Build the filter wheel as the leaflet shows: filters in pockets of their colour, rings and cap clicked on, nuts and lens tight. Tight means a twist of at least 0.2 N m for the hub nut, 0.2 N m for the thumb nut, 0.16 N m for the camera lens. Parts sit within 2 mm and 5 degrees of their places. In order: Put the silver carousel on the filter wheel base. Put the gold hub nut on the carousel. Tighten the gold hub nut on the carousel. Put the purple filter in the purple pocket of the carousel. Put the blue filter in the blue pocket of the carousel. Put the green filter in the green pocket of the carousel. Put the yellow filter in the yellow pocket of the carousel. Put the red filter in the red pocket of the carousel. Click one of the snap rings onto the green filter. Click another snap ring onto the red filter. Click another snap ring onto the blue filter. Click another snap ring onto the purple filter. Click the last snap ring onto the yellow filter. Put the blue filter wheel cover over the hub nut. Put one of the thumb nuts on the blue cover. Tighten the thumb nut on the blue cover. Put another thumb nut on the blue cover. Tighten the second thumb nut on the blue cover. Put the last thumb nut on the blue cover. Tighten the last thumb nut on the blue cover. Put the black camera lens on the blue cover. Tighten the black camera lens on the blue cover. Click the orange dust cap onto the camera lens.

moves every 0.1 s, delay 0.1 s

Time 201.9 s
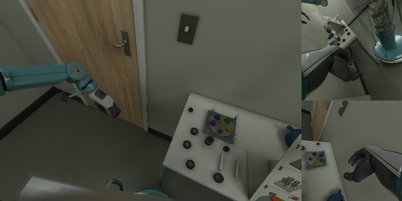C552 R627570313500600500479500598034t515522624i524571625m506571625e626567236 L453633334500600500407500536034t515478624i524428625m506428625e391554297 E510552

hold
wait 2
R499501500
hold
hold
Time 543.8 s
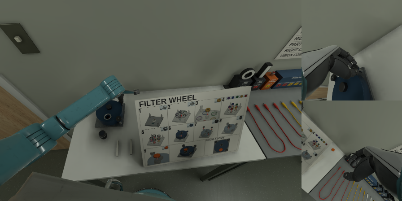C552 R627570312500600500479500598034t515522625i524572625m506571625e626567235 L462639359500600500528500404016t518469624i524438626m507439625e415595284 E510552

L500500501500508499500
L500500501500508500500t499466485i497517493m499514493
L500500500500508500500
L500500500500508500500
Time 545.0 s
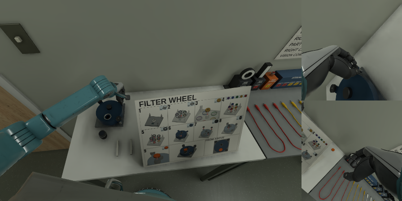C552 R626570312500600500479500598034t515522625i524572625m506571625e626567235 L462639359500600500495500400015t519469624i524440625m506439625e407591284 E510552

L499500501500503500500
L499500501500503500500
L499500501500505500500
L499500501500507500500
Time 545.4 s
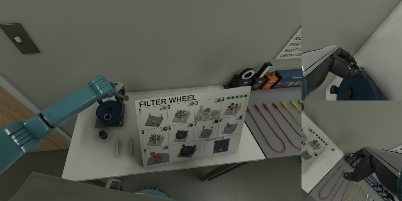C552 R627570312500600500479500598034t515522625i524572625m506571625e626567235 L462639359500600500491500400015t516469624i525439625m506440625e406591284 E510552

L499500501500508500500
L499500501500508500500
hold
L499500501500502500500
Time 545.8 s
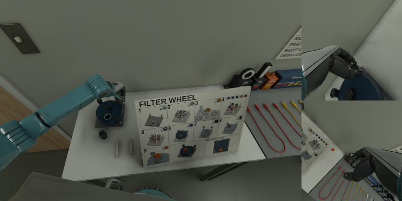C552 R627570312500600500479500598034t515522625i524572625m506571625e626567235 L462639359500600500481500402015t517469624i525439625m506440625e404589284 E510552

hold
hold
L500500501500504500500t497467485m500513494
L500500501500507500500
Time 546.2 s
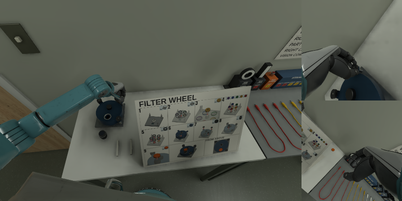C552 R627570312500600500479500598034t515522625i524572625m506571625e626567235 L462639359500600500479500402015t517469624i525439625m506440625e404589284 E510552

L499500501500508500500
L499500501500508500500
L500500501500509500500
L500500501500509500500
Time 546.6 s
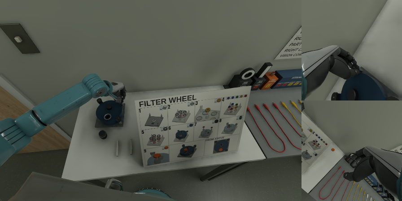C552 R627570312500600500479500598034t515522625i524572625m506571625e626567235 L461639359500600500468500405015t517469624i525439625m507440625e402588284 E510552

L500500501500509500500
L500500501500508500500
L500500500500500500500
Lt496466484i496517493
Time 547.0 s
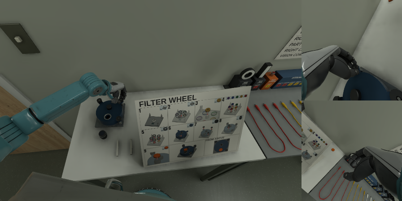C552 R627570312500600500479500598034t515522625i524572625m506571625e626567235 L461639359500600500458500409015t517469624i525438625m507440625e401586285 E510552

hold
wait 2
Lt499469487m499512495
L501500501500499500500t497484495i499508498m500506498
L501500501500496500500t499500500i500499500m501500500
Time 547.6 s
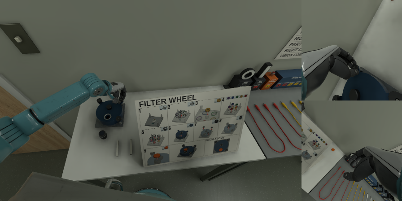C552 R627570312500600500479500598034t515522625i524572625m506571625e626567235 L462639359500600500461500408015t516469624i523438625m506440625e401586284 E510552

L501500501500489501500t500501500m500499500
L501500500500480501500t500501500i500498500m500498500
L501500500500471500500t500501500i500498500m500498500
L501501500500465500500t500502500i500496500m500497500
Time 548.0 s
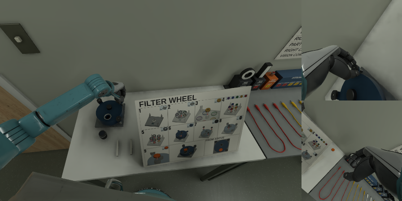C552 R627570312500600500479500598034t515522625i524572625m506571625e626567235 L462639359500600500482500402021t515473625i524436626m507438625e404589284 E510552

L501500500501461500500t500503499i500496500m500494500
L501500500501460501500
L500501500500460501500t500501499m500497500
L500500500500463501500t500499500e536505509
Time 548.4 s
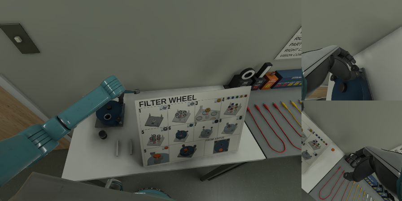C552 R626570312500600500480500598034t515522625i524572625m506571625e626567235 L462639359500600500538500407028t515475624i524432626m507432625e417596284 E510552

L501500499500477501500
L501500499500491501500
hold
L500500500
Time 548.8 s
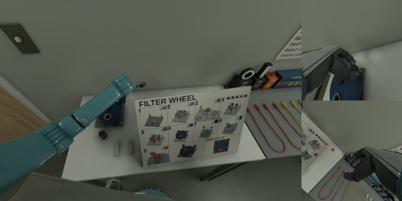C552 R627570312500600500479500598034t515522625i524572625m506571625e626567235 L462639359500600500563500422027t515474624i524432626m507432625e427597286 E510552

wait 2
Lt500496500i500506500m500505500
hold
Lt500496500i500506500m500505500
Lt500501500i500506500m500505500
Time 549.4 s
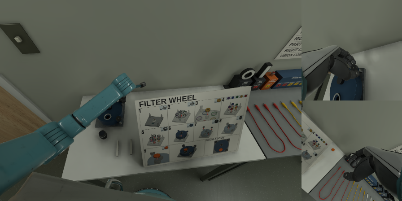C552 R627570312500600500479500598034t515522625i524572625m506571625e626567235 L462639359500600500562500422022t515472624i524436626m507435625e427597286 E510552

Li500506500m500501500
Lt500493498i499504498m500503498
Lt502478494i498508497m499508496
L500500499t503468488i497513494m499513494
Lt502475492i498511496m499511496
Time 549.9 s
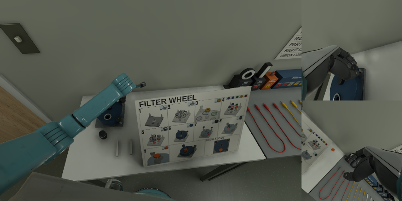C552 R627570312500600500479500598034t515522625i524572625m506571625e626567235 L462639359500600500562500422018t515471624i524440625m507438625e427597286 E510552

Li498513495m499512495
hold
Lt502476491
hold
Lt503473489i497514495m500512495
Lt503470487i497515494m500514494
L499500500500502500500t503467485i497517493m500515493
L499500500500505500500
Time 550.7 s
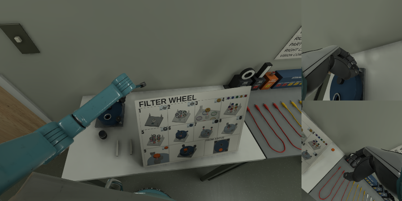C552 R626570312500600500479500598034t515522625i524572625m506571625e626567235 L462639359500600500562500422015t516469624i524440625m506438625e427597286 E510552

L499500500500507500500
L499500500500508500500
L499500500500508500500
L499500500500508500500
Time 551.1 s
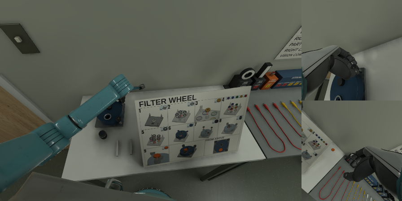C552 R626570312500600500479500598034t515522625i524572625m506571625e626567235 L462639359500600500554500416015t517469624i525440625m506438625e424597286 E510552

L499500500500509500500
L499500500500509500500
L499500500500508499500
L499500500500508500500t498468486
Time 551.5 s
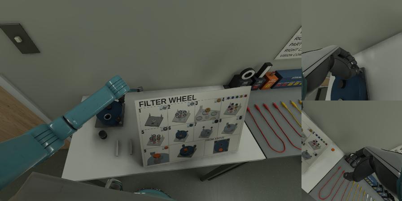C552 R627570312500600500479500598034t515522625i524572625m506571625e626567235 L462639359500600500543500410014t519469624i525440625m506439625e421597285 E510552

L499500500500509500500
L500500500500509500500
L499500500500507500500
L499500500499505500500
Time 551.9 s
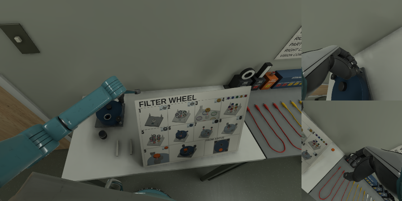C552 R626570312500600500479500598034t515522625i524572625m506571625e626567235 L462639359500600500532500405014t520469624i525440625m506439625e417596284 E510552

L499500500500503500500t495468486
L499500500500503500500
L498500499500503500500
L498500500500503500500
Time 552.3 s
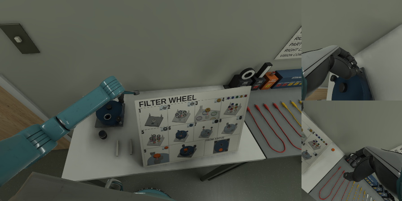C552 R626570312500600500479500598034t515522625i524572625m506571625e626567235 L462639359500600500528500404014t520468624i525440625m506439625e416596284 E510552

L498500500500504500500
L498500500500506500500t493469486
L498500500500507500500
L498500500500505500500
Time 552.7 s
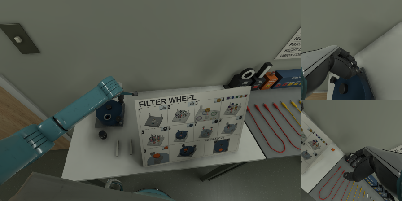C552 R626570312500600500479500598034t515522625i524572625m506571625e626567235 L462639359500600500521500402014t520468624i525440625m506439625e414596283 E510552

L498500500499504500500
L498500500499503500500
L500500500500499500500t491469486
hold
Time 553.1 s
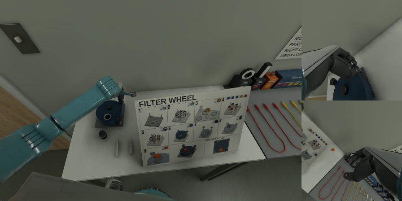C552 R626570312500600500479500598034t515522625i524572625m506571625e626567235 L462639359500600500517500401014t521468624i525441625m506439625e413595283 E510552

hold
hold
hold
L498500499500504500500t490469486
L497499498500507500500
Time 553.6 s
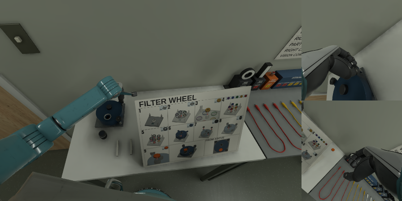C552 R626570312500600500479500598034t515522625i524572625m506571625e626567235 L462639359500600500519500402014t520468624i525441625m506439625e413595283 E510552

L497500499500509500500
L497500499500509501500
L497499499500507501500t489469486
L500500500500500500500
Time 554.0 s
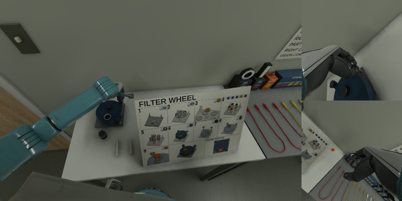C552 R626570312500600500479500598034t515522625i524572625m506571625e626567235 L462639359500600501507501400014t520468624i525440625m506439625e410594283 E510552

hold
Lt488469486
hold
hold
L497500500499498500500t494471488i497513495m500514494
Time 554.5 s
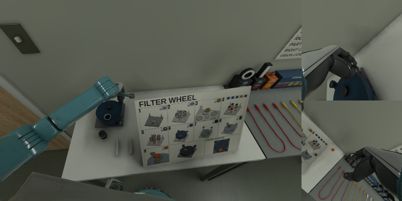C552 R626570312500600500479500598034t515522625i524572625m506571625e626567235 L462639359500600501509501400014t518468624i525441625m506438625e411594283 E510552

L495500500499495500500t495487496i498505499m500507498
L495500500500493501500t501501500i500498500m500501500
L495500500500494501500t501501500i500498500m500500499
L496500500499496501500t500502499i500498499m500499499
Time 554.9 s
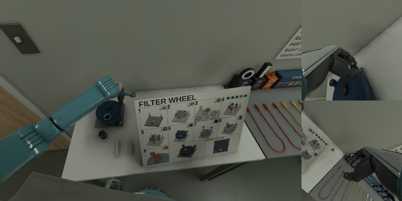C552 R626570312500600500479500598034t515522625i524572625m506571625e626567235 L462639359501600500515500401015t518469624i525441625m506437626e412595283 E510552

Lt499502500i500498500m500498500
L498500500500500500500t498503500i500497500m500496500
Lt497505500i499493500m500495500
Lt495504500i499492500
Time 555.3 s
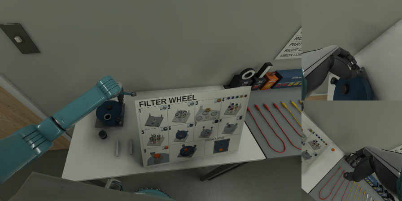C552 R626570312500600500479500598034t515522625i524572625m506571625e626567235 L461639359500600500519500402022t519473624i526437625m506435625e413595283 E510552

L501499500t497502500i498495500
L501493500t498505500i499493500m500494500
L499486499500499500500t500507500i499493500m500491500
L492482496500497500500t500507500
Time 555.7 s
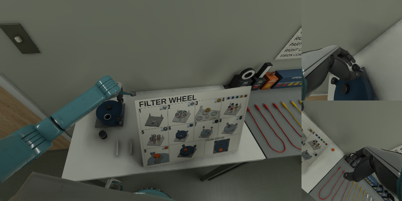C552 R627570312500600500479500598034t515522625i524572625m506571625e626567235 L461637359500600500518500402032t515477624i524429625m506430625e413595283 E510552

L484482489500495500500
L477489474500491500500
L474498459500487500500
L476502450500485500500e477504470
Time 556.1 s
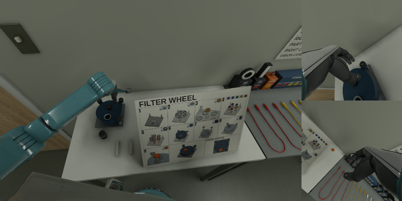C552 R627570312500600500479500598034t515522625i524572625m506571625e626567235 L455631353500600500526500403045t515483624i523423625m506422625e407594280 E510552

L481503447499484500500e481504470
L486505446499483501500e488506470
L489508447499483501500
L493511454499484500500
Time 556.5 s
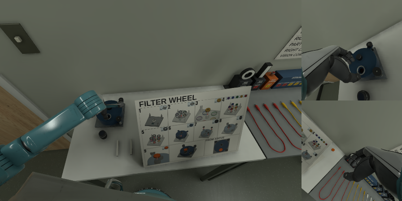C552 R627570312500600500479500598034t515522625i524572625m506571625e626567235 L446632331500600500548500412046t515484624i523423625m506422625e399596267 E510552

L496514464499486500500
L498514478499491501500
L499512490
L500507497500499500500
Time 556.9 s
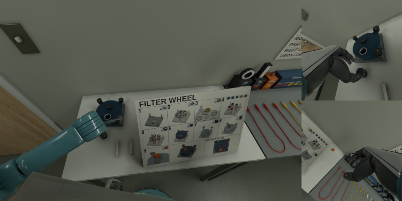C552 R627570312500600500479500598034t515522625i524572625m506571625e626567235 L444637316500600500564500423046t515484624i523423625m506422625e399600257 E510552

hold
hold
hold
L501505500
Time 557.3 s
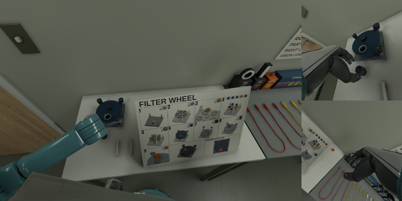C552 R626570312500600500479500598034t515522625i524572625m506571625e626567235 L444639315500600500564500423046t515484624i523423625m506422625e399600256 E510552

L502509500
L502513500
L501516500
L500516500
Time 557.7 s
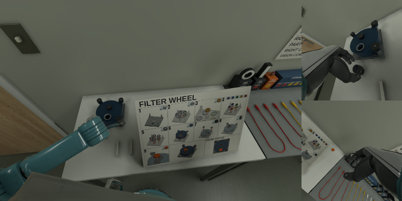C552 R627570312500600500479500598034t515522625i524572625m506571625e626567235 L444643315500600500564500423046t515484624i523423625m506422625e400601255 E510552

L500513499
L501509500
L500506500e499499502
hold
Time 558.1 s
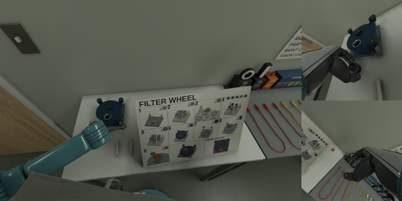C552 R627570312500600500479500598034t515522625i524572625m506571625e626567235 L445648315500600500564500423046t515484624i523423625m506422625e401602253 E510552

hold
hold
Lt500494500i500504500m500505500
L500500500
Li500504500
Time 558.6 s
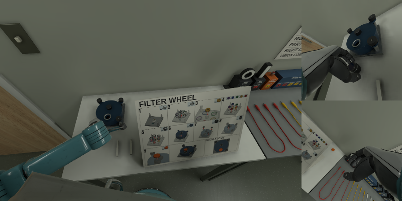C552 R627570312500600500479500598034t515522625i524572625m506571625e626567235 L445648315500600500564500423042t515481624i523425625m506425625e400601254 E510552

Lt500496500i500504500m500505500
Lt500497500i500504500
Lt500497500i500504500m500504500
Lt500496500i500504500m500505500
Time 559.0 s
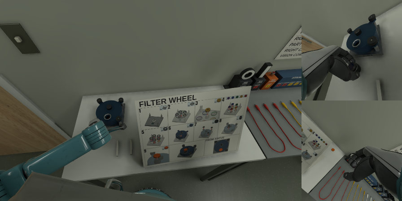C552 R627570312500600500479500598034t515522625i524572625m506571625e626567235 L445648315500600500564500423032t515477624i523430625m506430625e400601254 E510552

Lt500501500i500504500
Lt499500500i500499500m501500500
Lt500492498i500502499m500502498
Lt501483496i499505499m500505498
Lt502479494i499509498m499508497
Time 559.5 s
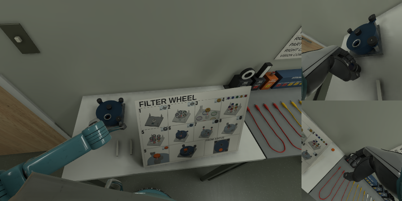C552 R627570312500600500479500598034t515522625i524572625m506571625e626567235 L445648315500600500564500423030t515477624i524432625m507432625e400601254 E510552

L500496500t502482495m499509497
L500489500t502482495i499510497m499510497
L497479503500502500500
L491470508500504500500
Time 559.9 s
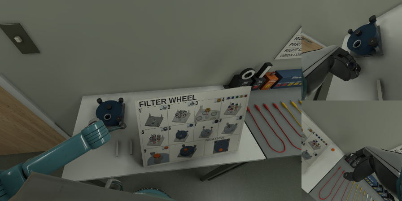C552 R627570312500600500479500598034t515522625i524572625m506571625e626567235 L445646315500600500564500423026t516473624i524432625m506432625e400601254 E510552

L493466519500508500500i499509498m500509497
L501466532499512500500
L510473538499512500500
L516484536500508500500e514497531
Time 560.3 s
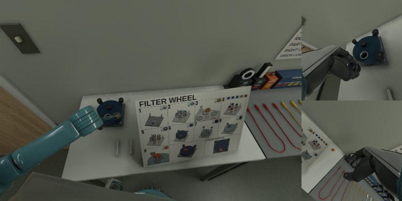C552 R627570312500600500479500598034t515522625i524572625m506571625e626567235 L443633323500600500555499416026t516474624i524432625m506433625e397597261 E510552

L515496525501504500500
L509505513
L503508504
hold
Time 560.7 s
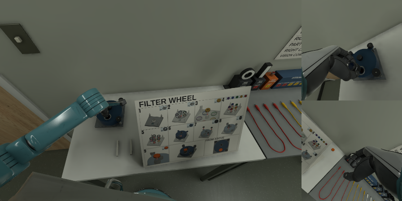C552 R627570312500600500480500598034t515522625i524572625m506571625e626567235 L448630334500600500548500412026t516474624i524432625m506433625e402597270 E510552

hold
hold
L500501499
L500502499501500501500
L500503498
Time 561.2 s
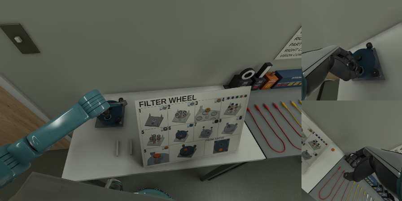C552 R627570312500600500479500598034t515522625i524572625m506571625e626567235 L449631334500600500548500412026t516474624i524432625m506433625e402597269 E510552

L500504499501501501500
L500504500
L500505500501500500500
L500505499
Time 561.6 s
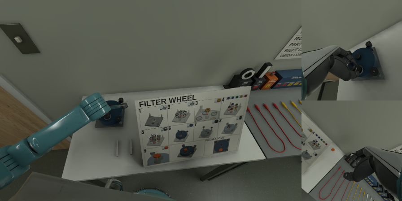C552 R627570312500600500479500598034t515522625i524572625m506571625e626567235 L448633334499600502548502412026t516474624i524432625m506433625e402597269 E510552

L500504499
L500502500
L500502500t500482495i499510497
hold
hold
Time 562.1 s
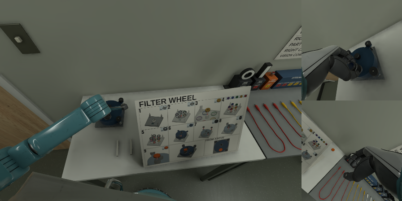C552 R627570312500600500479500598034t515522625i524572625m506571625e626567235 L449634334499600502548503412026t516474624i524433625m506433625e402598268 E510552

L500500500
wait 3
L500501500500514500500
L499501500500529500500
L498502500500544500500
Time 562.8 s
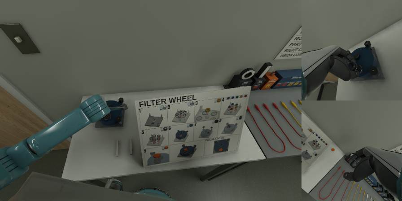C552 R626570312500600500479500598034t515522625i524572625m506571625e626567235 L449634334499600502541502409026t515474624i524433625m506433625e400597268 E510552

L498502500499553500500
L498502500499555500500
L499502500499554499500e469451510
L499502500499548499500
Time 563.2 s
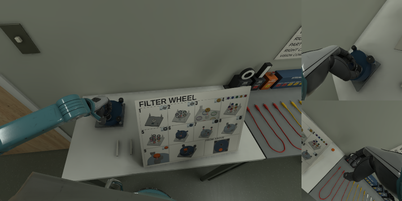C552 R627570312500600500479500598034t515522625i524572625m506571625e626568235 L449634334500600502471502404026t515474624i524433625m506433625e382580267 E510552

L498502500500542499500
L498502501500538499500
L498502501499538499500
L498502501499539500500
